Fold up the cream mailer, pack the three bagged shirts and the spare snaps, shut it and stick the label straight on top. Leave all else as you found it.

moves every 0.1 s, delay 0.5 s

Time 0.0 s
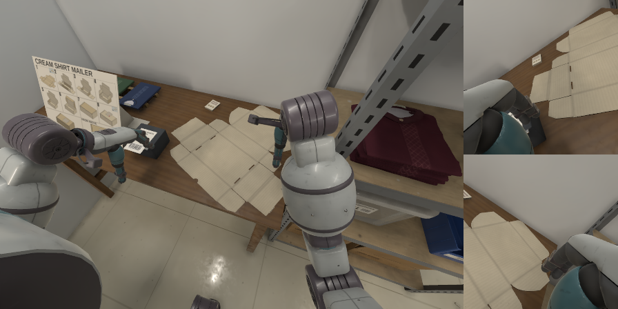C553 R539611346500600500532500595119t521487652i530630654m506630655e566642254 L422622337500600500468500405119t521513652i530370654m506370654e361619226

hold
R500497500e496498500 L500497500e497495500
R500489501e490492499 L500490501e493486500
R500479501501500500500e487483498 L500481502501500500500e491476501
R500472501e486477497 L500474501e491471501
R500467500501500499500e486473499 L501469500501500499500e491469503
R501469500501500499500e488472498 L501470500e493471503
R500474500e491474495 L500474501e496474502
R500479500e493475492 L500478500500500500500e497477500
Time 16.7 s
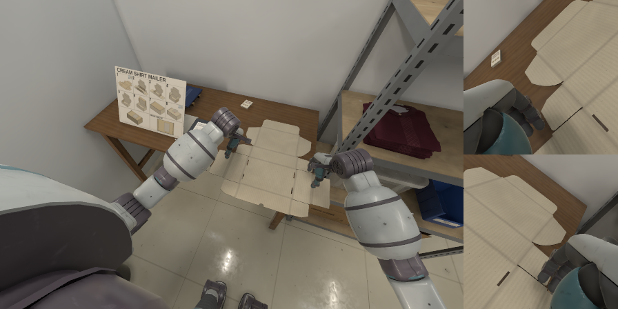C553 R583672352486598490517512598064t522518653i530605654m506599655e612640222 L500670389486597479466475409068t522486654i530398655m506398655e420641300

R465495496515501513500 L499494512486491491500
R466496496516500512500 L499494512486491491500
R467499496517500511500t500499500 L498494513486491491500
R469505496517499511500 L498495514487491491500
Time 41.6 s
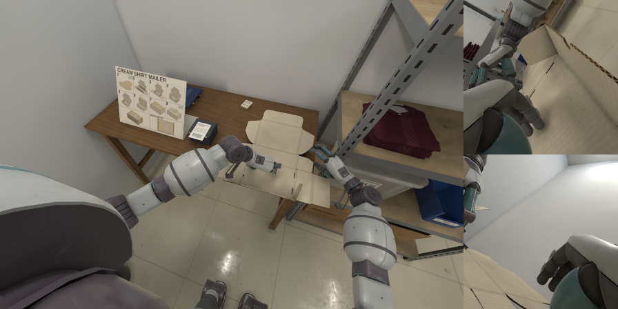C553 R599674379469550581460416536068t521514653i530602655m505602654e587651227 L537681370516589544403505524071t521488653i530397655m506397654e409640296

R488500501 Li501502499
R490497500t501500500
R494494497499499502500t502500500
R495492494498497504500
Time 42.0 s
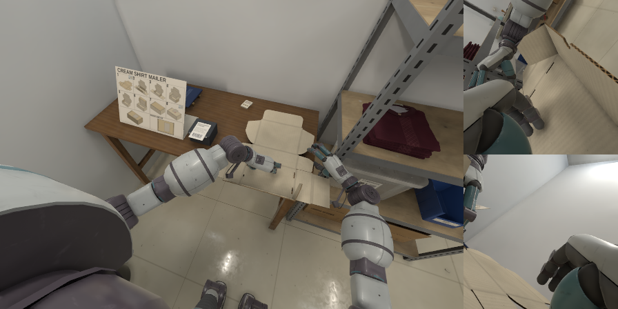C553 R597674381469550581460416536068t521514653i530602655m505602654e586651228 L537681369516589544403505524071t521488653i530397655m506397654e409640296

R495488494498496505500t503502500 Li502502501
R492486495498496506500
R489486496497496507500
R487488496496495507500
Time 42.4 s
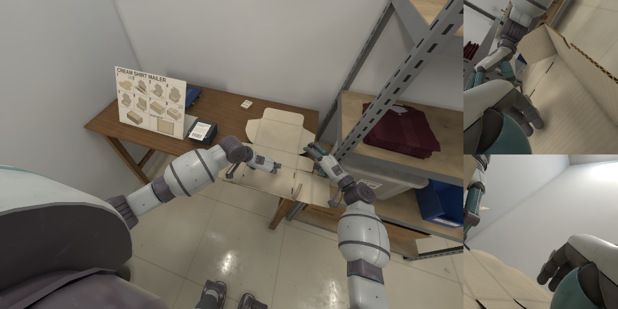C553 R592673380469550580460416537069t520513653i530602655m505602654e585652226 L537681369515589544403504524071t520488653i530397654m506397654e409640296

R491494498497497505500
hold
R500502501500500501500
hold
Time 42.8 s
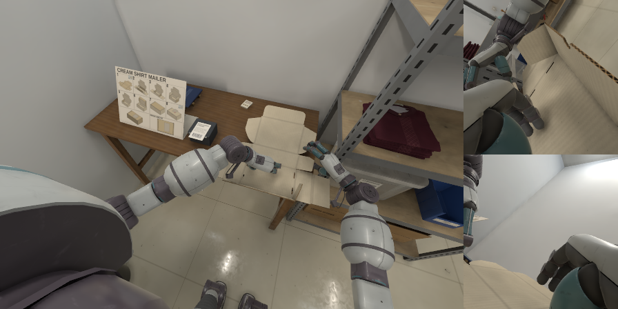C553 R589667377460550577464414538068t522514653i530602655m505602654e587651224 L537681369515589544403505524071t520488653i530397654m506397654e409640296

R499500502 Li501502501
R492497503497499503500t501501501
R484494505494498505500
R479494509493497505500 Lt509496501
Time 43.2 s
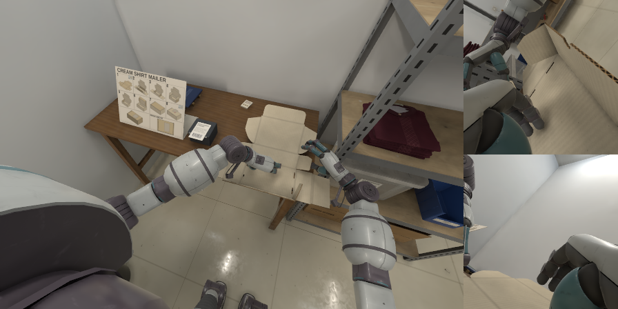C553 R587665376456550574467414539068t522514653i530602655m505602654e588651223 L537681369515589544403505524071t520487653i530397654m506397654e409640296

R477496512492498504500e508496506
R477501515491498504500e508496509 Li501501500
R477505517491499504500e505497512
R479513518491499504500t501502499e500498516
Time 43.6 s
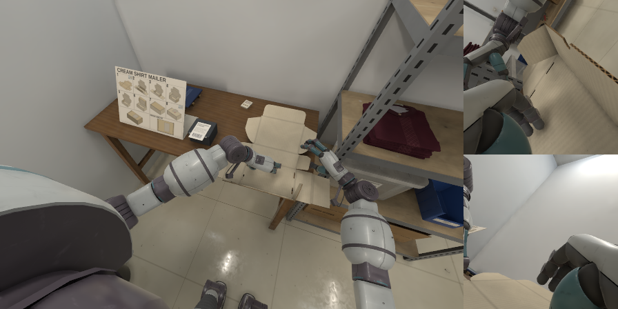C553 R582663377452552571470415542068t522514654i530602655m505602654e589651223 L537681369516589544403505525070t520488653i530397655m506397654e409640296

R483516518493499504500e498498518 Li502501500
R491513512495499502500e498498512 Lt509497500
Re499500504
R501501501t500499500 Li502501500
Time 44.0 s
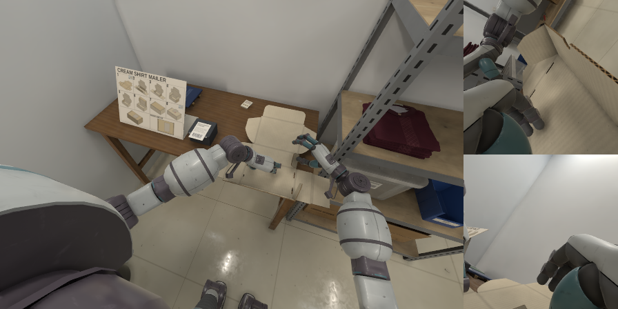C553 R574664382448557564473418551068t522514654i530602655m505602654e591650227 L537681369515589544403505525070t520487654i530397655m506397654e409640296

R503500498501500500500t499499500
R514490488507501498500t499498500
R527480477512503495500 Li501501500
R537476475514503494500t499498500e504502474
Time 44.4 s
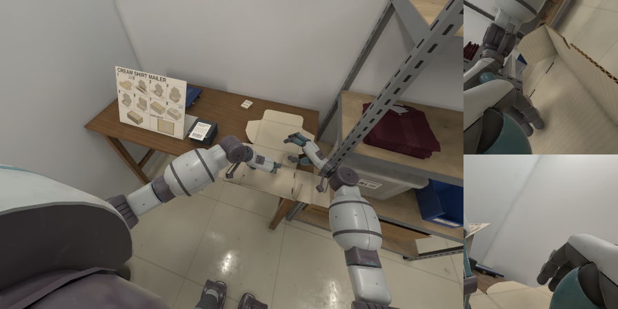C553 R569668386445560559474421556066t522516653i530602655m505602654e591649232 L537681369515589544403505524070t521487653i530397655m506397654e409640296

R537478480512502494500
R525487491507501497500
R509496498503500499500
R501501502
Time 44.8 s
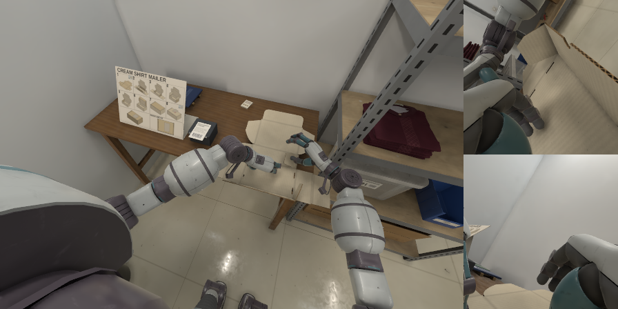C553 R574663381449556565473418550067t522515653i530602655m505602654e591650226 L537681369515589544403505524070t521487653i530396655m506397654e409640296

hold
hold
hold
L499497500t509498500
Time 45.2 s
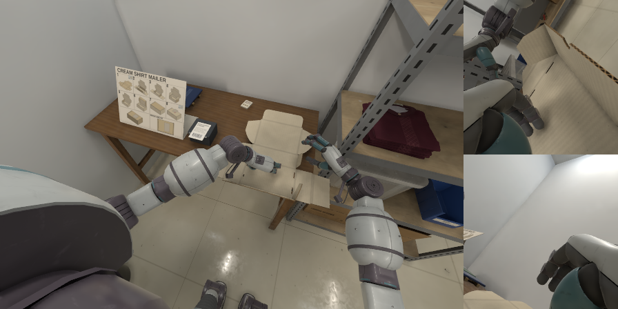C553 R584657376453551572469414541068t521514653i530602655m505602654e592650222 L537681370515589544403505524070t520487653i530397654m506397654e409640296

R499499499499501500500t500502500i500498500m500498500 L496483501t505498501
R493485491495503500500t500505500i500495500m500495500 L489473506497498499500i500501500m500501500e492494504
R484472480491506500500 L481472510494495499500t496501500
R476474473488508501500t500508500i500496500m500498500 L481481507490491500500t496501499i499500500
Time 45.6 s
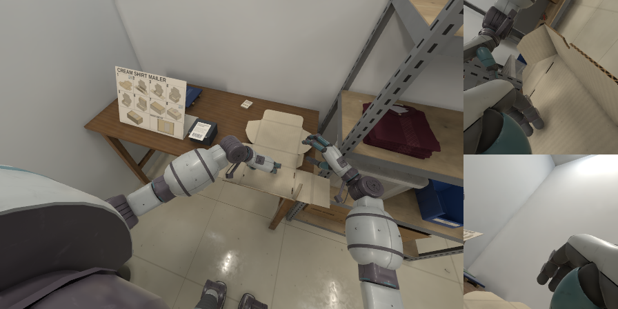C553 R585657376453551572469414541068t521514653i530602655m505602654e592650222 L537681369515589544403505525070t520487653i530396654m506397654e409640296

R471484472486510501500t500500501i500499500m500499500 L486487506488488500500t496501499
R470494478487509501500t500502500i500498500m500498500 L491491506489488501500
R472501483490508501500t500499500i500501500m500499500 L493493506490490501500
R472507486491506502500e486506485 L493495505490491501500
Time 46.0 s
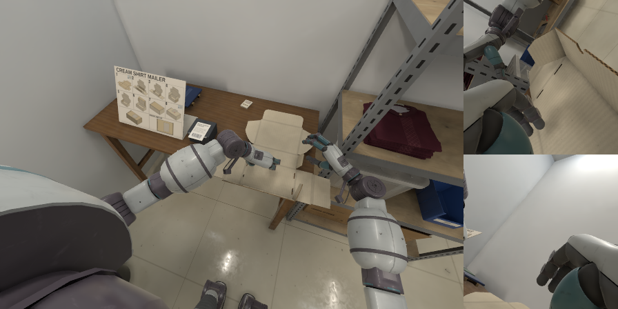C553 R581650371457557570472418550059t521518653i530597655m505598654e596649214 L531672371514591539402507520068t524486654i530397655m506397654e406638297

R469507486490507502500i500501500e453523488 L492494505490490501500
R466508486488508501500e432530492 L491492506489489501500
R466514486486509500500 L491491506488488501500
R468522488485510500500 L490491507487487501500
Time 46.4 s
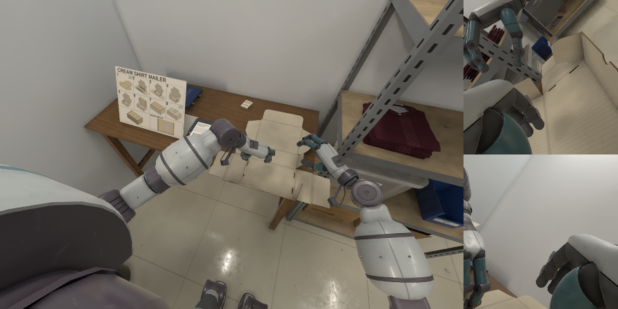C553 R569648362464568564480428566056t521520653i530596655m505597654e609642201 L527667373508596526400508503069t521487653i530397655m506397654e406637299

R472531490484511501500e429516498 L490492507487487501500
R478538492484511501500e451509499 L489493508486487501500
R483542495484511500500e475504501 L488492509486486501500
R487544496484511500500e492502504 L489493510486486501500
